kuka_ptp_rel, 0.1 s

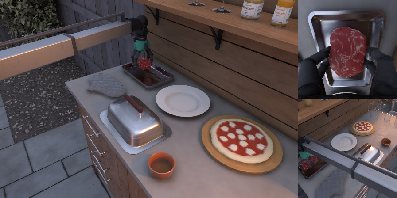R joints -57 287 309 0 -90 12, 637 902 66, 0 0 -100, 71 70 0, 74, tips 19 -44 147, 18 46 147, -18 45 147, -18 -47 147. Torso joints 892. Camera 871 -267 656, -13 80 -59, 99 16 0

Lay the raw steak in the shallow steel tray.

PTP_REL {A1 -0.11, A2 0.2, A3 0.1, A4 -0.01, A5 -0.01, A6 0.11}
GRIP(59.7)
